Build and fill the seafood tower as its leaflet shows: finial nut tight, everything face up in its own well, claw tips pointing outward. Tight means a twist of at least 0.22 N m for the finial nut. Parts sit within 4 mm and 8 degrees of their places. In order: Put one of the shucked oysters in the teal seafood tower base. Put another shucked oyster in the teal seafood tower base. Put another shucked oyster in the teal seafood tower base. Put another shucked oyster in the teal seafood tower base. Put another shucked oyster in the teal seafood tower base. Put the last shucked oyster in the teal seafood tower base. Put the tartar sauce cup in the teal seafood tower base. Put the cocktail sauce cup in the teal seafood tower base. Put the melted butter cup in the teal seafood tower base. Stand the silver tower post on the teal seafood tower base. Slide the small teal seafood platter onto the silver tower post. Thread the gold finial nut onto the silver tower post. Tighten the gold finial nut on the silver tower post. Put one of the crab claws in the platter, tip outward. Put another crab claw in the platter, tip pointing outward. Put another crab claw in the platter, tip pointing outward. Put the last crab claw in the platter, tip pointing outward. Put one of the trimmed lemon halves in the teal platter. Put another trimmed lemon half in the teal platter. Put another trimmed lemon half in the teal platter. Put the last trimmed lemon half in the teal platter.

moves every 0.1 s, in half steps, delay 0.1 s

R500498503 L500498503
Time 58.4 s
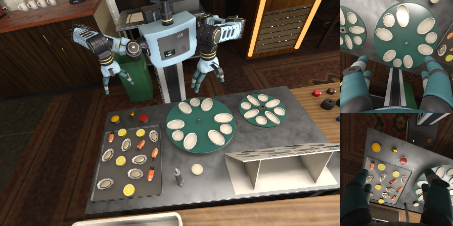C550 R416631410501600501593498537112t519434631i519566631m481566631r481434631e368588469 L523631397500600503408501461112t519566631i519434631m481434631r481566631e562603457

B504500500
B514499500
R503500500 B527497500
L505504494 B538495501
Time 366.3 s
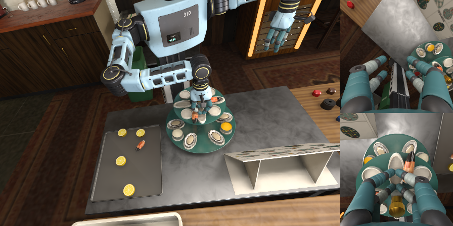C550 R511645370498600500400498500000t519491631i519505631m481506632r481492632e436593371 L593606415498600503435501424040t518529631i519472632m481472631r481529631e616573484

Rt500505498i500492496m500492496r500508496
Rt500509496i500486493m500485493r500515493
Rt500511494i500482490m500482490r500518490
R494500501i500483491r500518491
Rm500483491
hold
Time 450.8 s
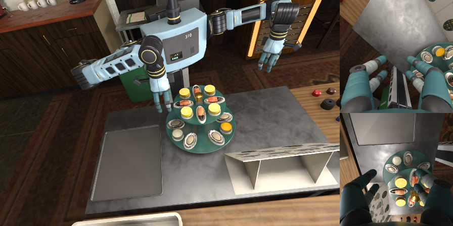C550 R474621366501600502500498600080t518452631i519548631m481548631r481452631e405591381 L593631415498600503435501424040t518529631i519472632m481472631r481529631e616598484

R393504470
R395504471
R395504471
R401506470
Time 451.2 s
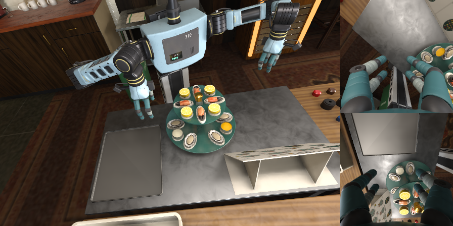C550 R457622360501600502500498600080t518452631i519548631m481548631r481452631e393596389 L593631415498600503435501424040t518529631i519472632m481472631r481529631e616598484

R405508471
R417508475
R431506480
R448502487
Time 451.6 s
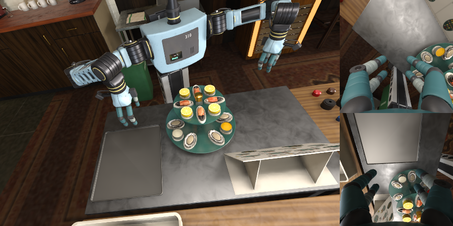C550 R441624355501600502500498600080t518452631i519548631m481548631r481452631e386600396 L593631415498600503435501424040t518529631i519472632m481472631r481529631e616598484

R461500492
R478500496
hold
hold
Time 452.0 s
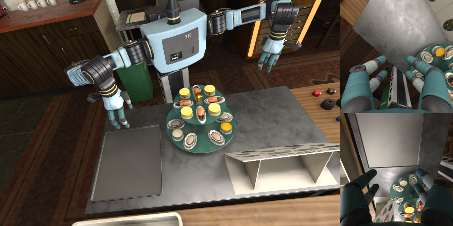C550 R435624354500600502500498600080t518452631i519548631m481548631r481452631e383601399 L593631415498600503435501424040t518529631i519472632m481472631r481529631e616598484

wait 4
R502498504
hold
hold
hold
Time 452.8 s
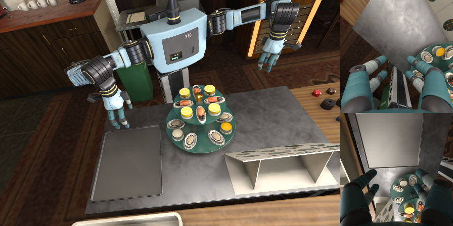C550 R435624354500600502500498600080t518452631i519548631m481548631r481452631e383601399 L593631415498600503435501424040t518529631i519472632m481472631r481529631e616598484

hold
hold
hold
hold
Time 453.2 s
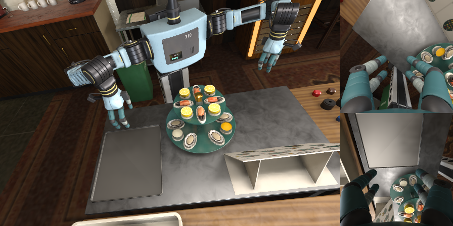C550 R435624354500600502500498600080t518452631i519548631m481548631r481452631e383601399 L593631415498600503435501424040t518529631i519472632m481472631r481529631e616598484

hold
hold
hold
